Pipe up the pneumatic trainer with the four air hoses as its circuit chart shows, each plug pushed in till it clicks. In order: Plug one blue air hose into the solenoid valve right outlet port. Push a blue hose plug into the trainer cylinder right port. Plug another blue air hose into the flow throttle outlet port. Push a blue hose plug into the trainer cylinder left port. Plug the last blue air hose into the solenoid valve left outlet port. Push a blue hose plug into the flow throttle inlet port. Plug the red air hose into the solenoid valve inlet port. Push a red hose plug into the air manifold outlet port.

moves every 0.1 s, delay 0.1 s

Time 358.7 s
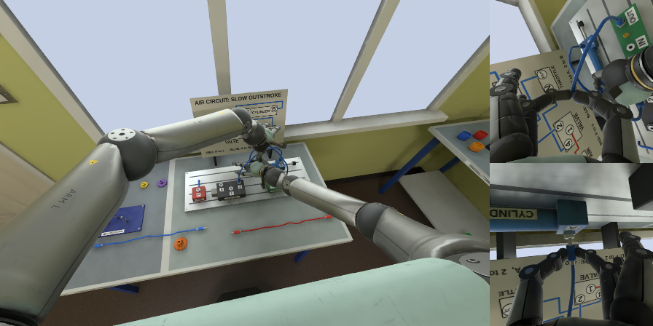C551 R506689402461554575411497455007t500487644i523579645m500511647r477578645e581617296 L522649395529579554462562431000t500511629i523418643m500493631r477418643e443569312

R499501498 L497501499
R499501498 L498500499
R499502498 L498500500
R499503499 L498500499
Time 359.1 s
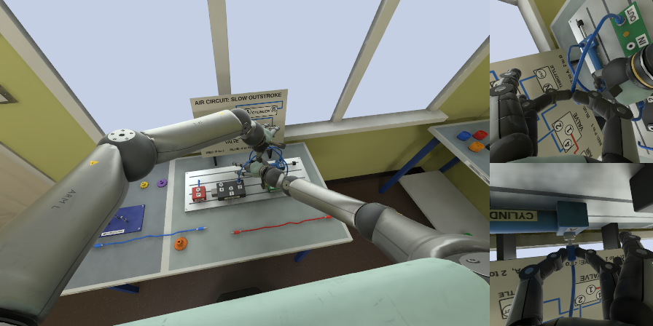C551 R506689402461553575411497455007t500487644i523579645m500511647r477578645e580617296 L521650396529579554462562431000t500511629i523418643m500493631r477418643e443570312

hold
hold
hold
hold
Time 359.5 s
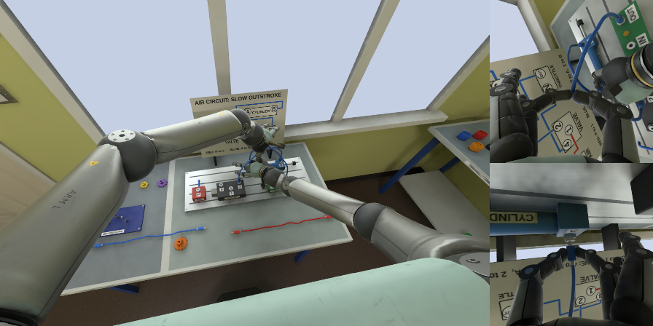C551 R506690402461553575411497455007t500487644i523579645m500511647r477578645e580617296 L521650396529579554462562431000t500511629i523418643m500493631r477418643e443570312

R500502498 Lr500499500
R500503498t500525486m500457469 Lt500499498i500495497m500503497r500494497
R499504498 Lt500503499i500487492m500496498r500487492
R499505498 L499499499t500506500i500487492m500491499r500487491
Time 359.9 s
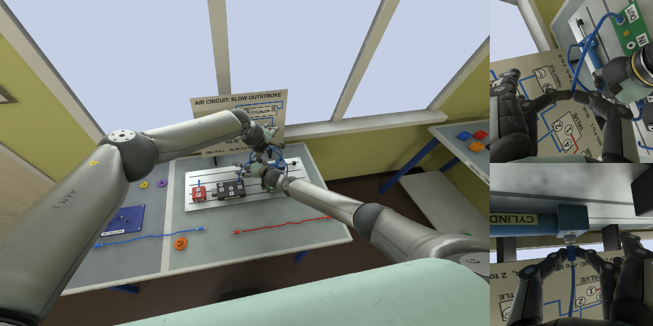C551 R506690402461553575411497455007t500487644i523579645m500511647r477578645e579618296 L521650396529579554462562431001t500512629i523413640m500493630r477412640e443570312

R499505498 Lt500506500i500487491m500490500r500488491
R500506498 L499499499i500490492r500490492
R500507498499499499500 L499495499i500493494
R500508497 L499490499
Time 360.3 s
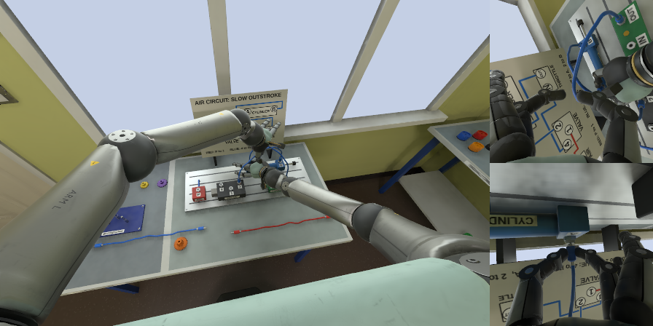C551 R506691403460553575411497455007t500487644i523579645m500511646r477578645e579618297 L521650396529579555462562431016t500518629i523399630m500484630r477399630e443570312

R500509497 L498485500
R500510497 L499482500
R500509498 L499480499
R500508497 L499480499
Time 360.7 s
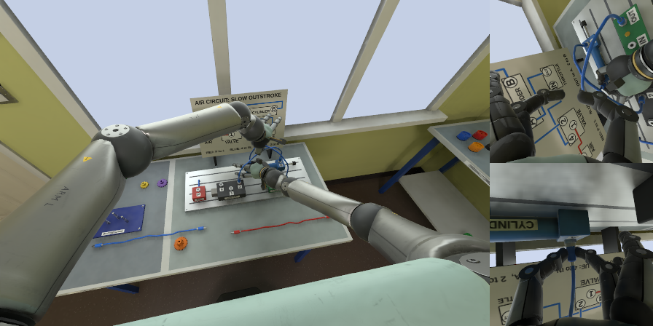C551 R506692403460553575411497455007t500487644i523579645m500511646r477578645e578618297 L521643396529579555462562431017t500518629i523398629m500483630r477398629e441566313

L499485499
L499490500e502492502
Re497501503 L499494500
hold
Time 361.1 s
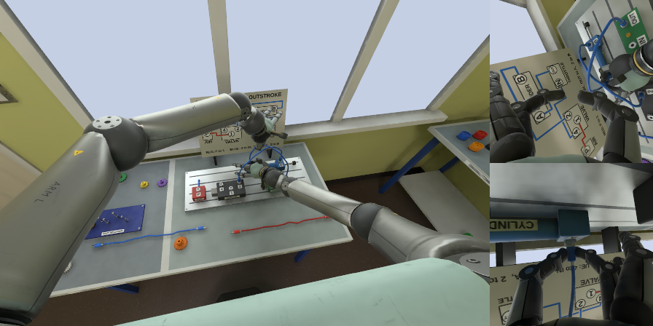C551 R506691403460553575411497455007t500487644i523579645m500511646r477578645e578618297 L521637396529579555462562431017t500518629i523398629m500483630r477398629e440562314

hold
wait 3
L499500500
L499500501
hold
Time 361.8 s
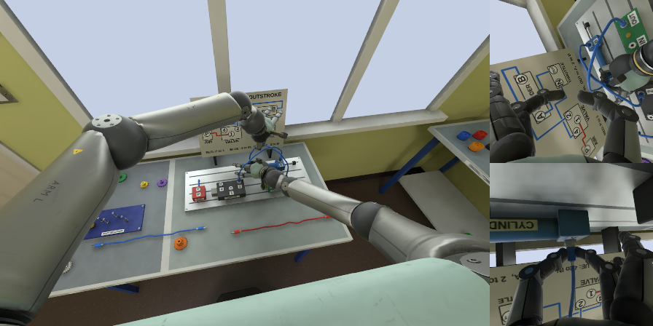C551 R506692403460553575411497455007t500487644i523579645m500511646r477578645e578618297 L521638396529579555462562431017t500518629i523398629m500483630r477398629e441563314

hold
hold
R500505497
R500502497
R500500498
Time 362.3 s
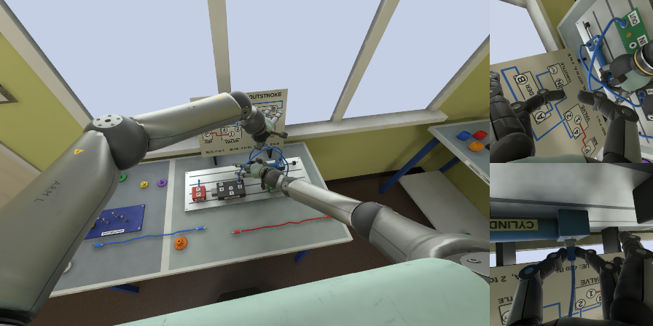C551 R506692403460553575411497455007t500487644i523579645m500511646r477578645e579617297 L521638396529579554462562431017t500518629i523398629m500483630r477398629e441563314

R499498498
R499497498
R499496498
hold
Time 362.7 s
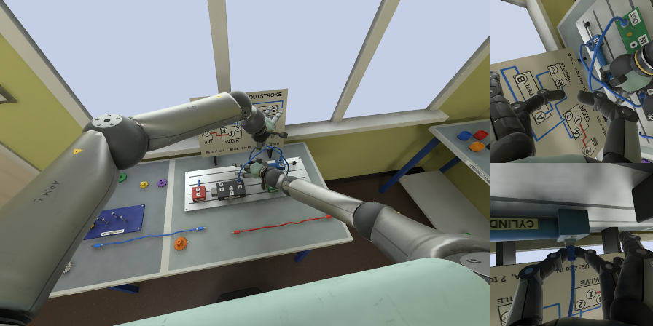C551 R506691402460554574411497455007t500487644i523579645m500511647r477578645e580617296 L521638396529579554462562431017t500518629i523398629m500483630r477398629e440562313

R500495498
hold
Rt500525487m500457468
hold
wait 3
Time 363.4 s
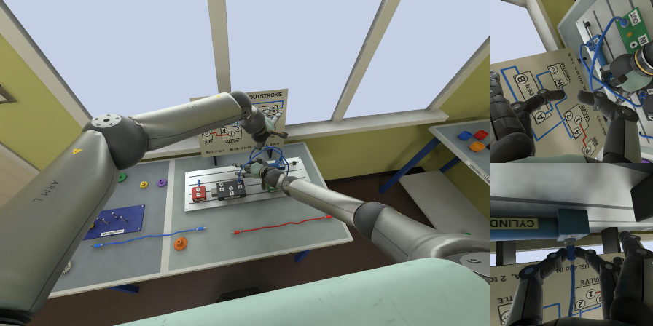C551 R506691402460554574411497455007t500486644i523579645m500511647r477578645e580617296 L521638396529579554462562431017t500518629i523398629m500483630r477398629e440562313

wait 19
R499494499
R500493499
hold
R500493499
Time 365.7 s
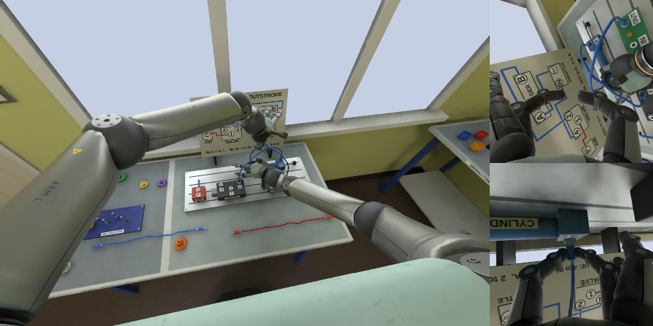C551 R506691401460555574411497455007t500486644i523579645m500511647r477578645e580617296 L521638396529579554462562431017t500518629i523398629m500483630r477398629e440562312

hold
hold
R500492499
hold
R500491499
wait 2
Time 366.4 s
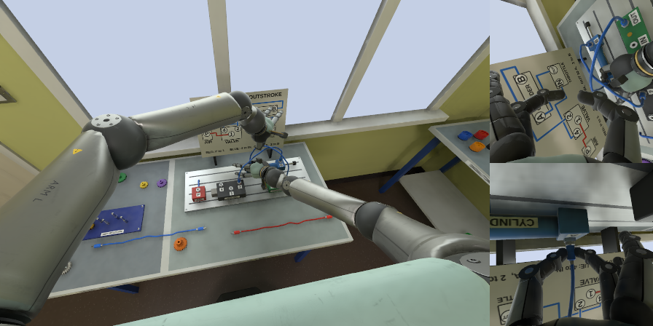C551 R506691401460555574411497454007t500486644i523579645m500511646r477578645e581617296 L521638396529579554462562431017t500518629i523398629m500483630r477398629e440562312

R500492499
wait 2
R500492499
R500491499
hold
R500491499
hold
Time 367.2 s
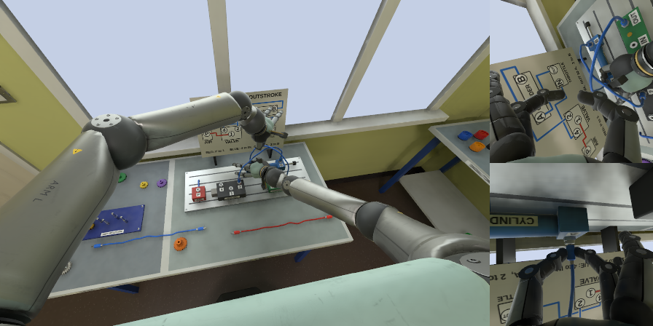C551 R506690401460555574411497454007t500486644i523579645m500510646r477578645e581617296 L521638396529579554462562431017t500518629i523398629m500483630r477398629e440562312

hold
hold
hold
hold
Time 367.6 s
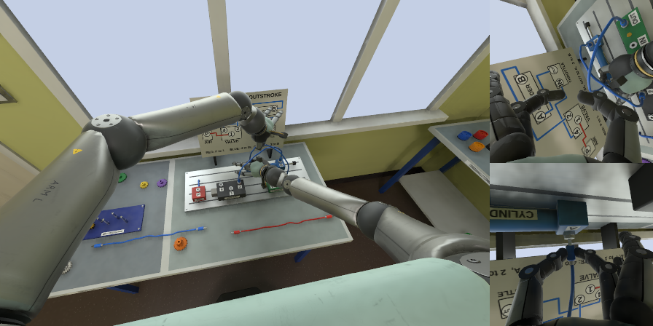C551 R506688402460554574411497455007t500486644i523579645m500511646r477578645e581616297 L521637396529579555462562431017t500518629i523398629m500483630r477398629e440562313

hold
hold
hold
hold
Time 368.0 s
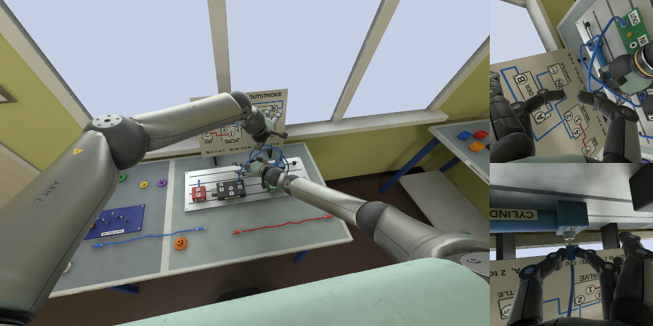C551 R506689402460554574411497455007t500486644i523579645m500511646r477578645e581616296 L521638396529579554462562431017t500518629i523398629m500483630r477398629e441562313

R500497499
R499495499
R499494499
R499495499
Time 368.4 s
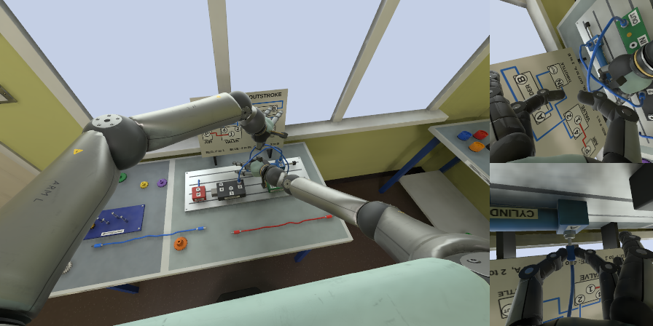C551 R506688402460554574411497455007t500486644i523579645m500510646r477578645e582616296 L521638396529579554462562431017t500518629i523398629m500483630r477398629e440562313

hold
hold
R499498498
hold
hold
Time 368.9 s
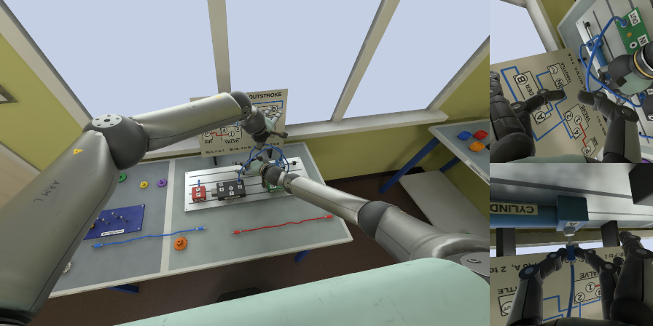C551 R506687402460554574411497455007t500486644i523579645m500510646r477578645e582616296 L521638396529579554462562431017t500518629i523398629m500483630r477398629e440562313

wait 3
R499500499
R499502498
R499502498
R499502498
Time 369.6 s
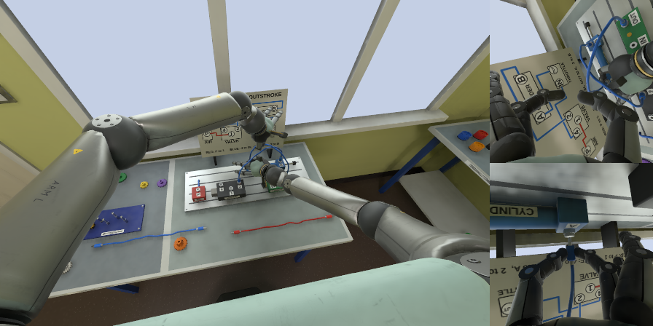C551 R506688402460554574411497455007t500486644i523579645m500510646r477578645e582616296 L521638396529579554462562431017t500518629i523398629m500483630r477398629e440562313

R499502499
R499503499
R499503498
R500504498
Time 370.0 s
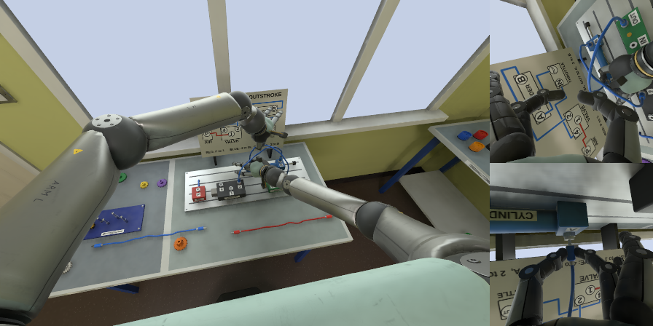C551 R506689402460554574411497455007t500486644i523579645m500510646r477578645e581617297 L521638396529579554462562431017t500518629i523398629m500483630r477398629e440562313

R500505498
R500506498
R500506498
R500507498
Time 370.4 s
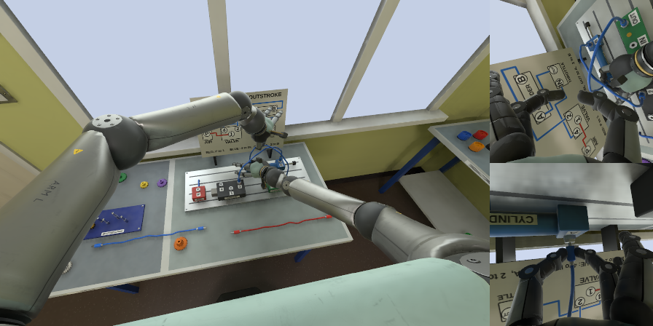C551 R506690402460553575411497455007t500486644i523579645m500510646r477578645e580617297 L521638396529579554462562431017t500518629i523398629m500483630r477398629e441562313

R500508497
R500509497
R500511497
R500512497
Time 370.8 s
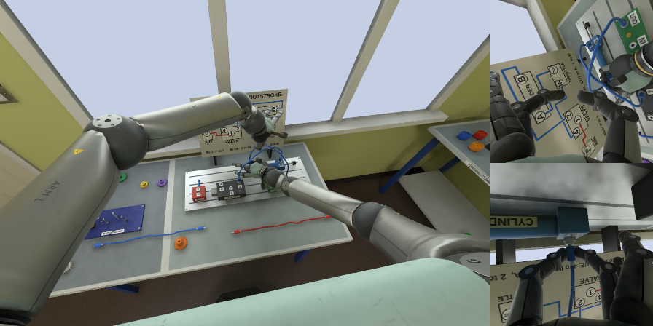C551 R506692403460553575411497455007t500486644i523579645m500510646r477578645e579618297 L521638397529579555462562431017t500518629i523398629m500483630r477398629e441563314

R500510497
R500511496
Rt500528484m500459471
hold
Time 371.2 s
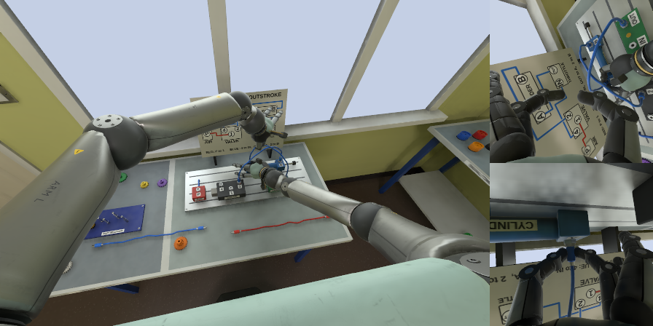C551 R506692403460552575411497455007t500487644i523579645m500511646r477578645e578618297 L521638397529579555462562431017t500518629i523398629m500483630r477398629e441563314

hold
R500512496
R500513496
hold
R500514495
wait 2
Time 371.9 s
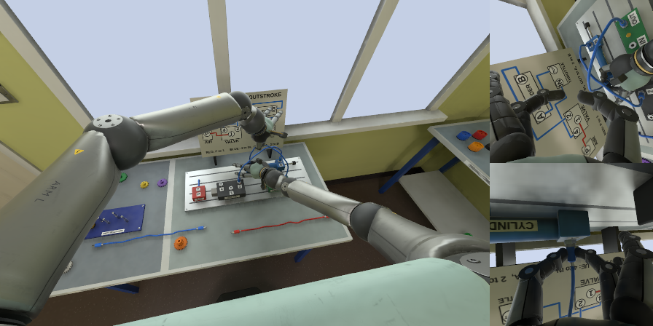C551 R506692404460552576411497455007t500487644i523579645m500511646r477578645e578618298 L521638397529579555462562431017t500518629i523398629m500483630r477398629e441563314

hold
R500511496
R500509496
R500506497
R500503497
R499501497
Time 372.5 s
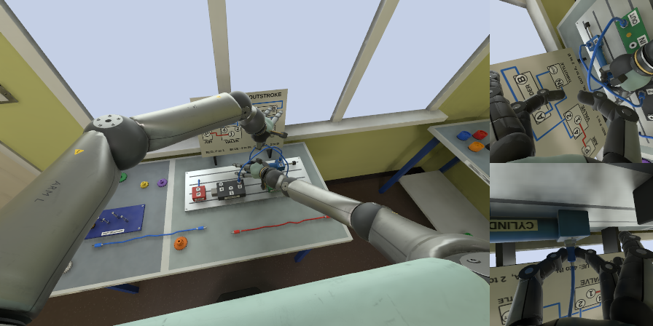C551 R506692403460553575411497455007t500487644i523579645m500511646r477578645e579617297 L521638397529579554462562431017t500518629i523398629m500483630r477398629e441563314

R499498498
R499497498
R499495498
hold
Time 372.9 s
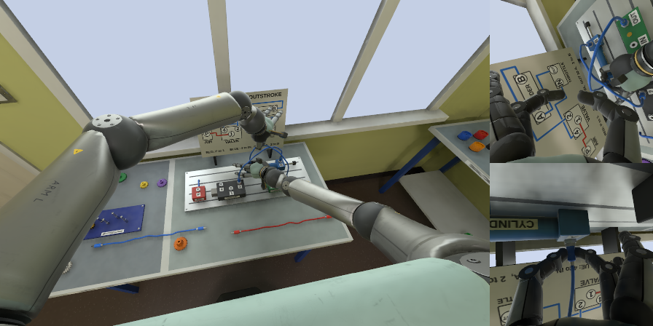C551 R506691402460554574411497455007t500487644i523579645m500511646r477578645e580617296 L521638396529579554462562431017t500518629i523398629m500483630r477398629e440562313

R499494498
R499493498
R499493498
hold
